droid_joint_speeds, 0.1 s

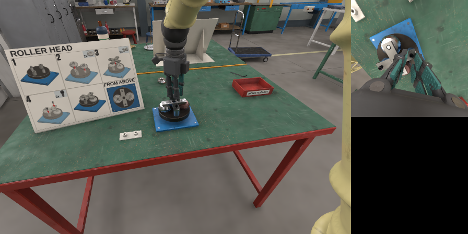R joints 158 -7 9 105 4 -53 133, 696 -91 924, 0 0 -100, 82 -58 0, 19. Torso joints 405. Camera 135 -12 1264, 76 -11 -64, -14 -99 0

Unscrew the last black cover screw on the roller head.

[0.00, 0.00, 0.00, 0.00, 0.00, 0.00, 0.00, 0.99, 0.000]
